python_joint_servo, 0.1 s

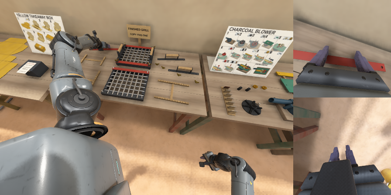R joints 58 10 -79 42 -68 -24 114, 554 -128 575, 0 0 -100, 0 -100 0, 24. L joints 56 100 -114 45 -3 8 -41, 144 1045 839, 28 71 -64, 93 -37 0, 80. Torso joints 293. Base. Head 68 60. Camera 185 62 1410, 19 46 -87, 93 -37 0
right.servo_j([1.016, 0.178, -1.374, 0.732, -1.195, -0.419, 1.989])
right.gripper.move(0.024)
left.servo_j([0.969, 1.741, -1.988, 0.777, -0.051, 0.145, -0.710])
left.gripper.move(0.080)
torso.move(0.293)
base.move(0.000, 0.000, 0.000)
head.move(1.187, 1.048)

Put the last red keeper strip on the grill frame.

right.servo_j([1.016, 0.180, -1.374, 0.734, -1.195, -0.420, 1.990])
left.servo_j([0.960, 1.777, -1.963, 0.839, -0.051, 0.128, -0.737])
